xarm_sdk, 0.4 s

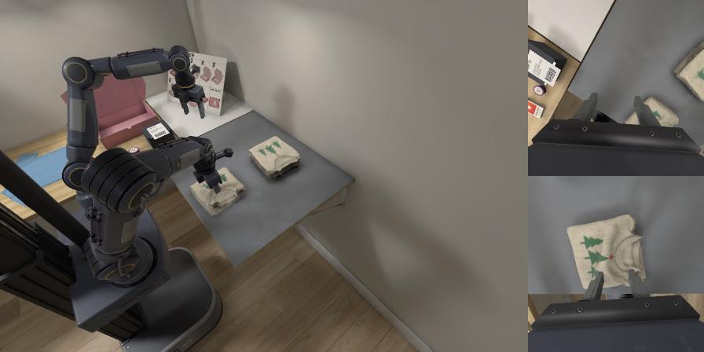R 417 -96 895, 10 19 -98, -7 -98 -20, 44. L 518 178 1032, 0 9 -100, 50 -86 -8, 66. Base. Camera 225 -729 1582, 38 57 -73, 79 -61 -7
right.set_servo_cartesian([416.8, -96.4, 895.0, -168.5, -5.1, -4.8])
right.set_gripper_position(343)
left.set_servo_cartesian([518.4, 178.0, 1032.4, -175.5, -2.4, 29.7])
left.set_gripper_position(510)
base.move(0.0, 0.0, 0.0)

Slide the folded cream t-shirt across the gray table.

right.set_servo_cartesian([440.0, -44.2, 880.5, -175.7, -0.9, -0.8])
right.set_gripper_position(374)
left.set_servo_cartesian([518.5, 178.3, 1032.3, -175.4, -2.5, 29.7])
base.move(-0.2, 0.0, 0.0)
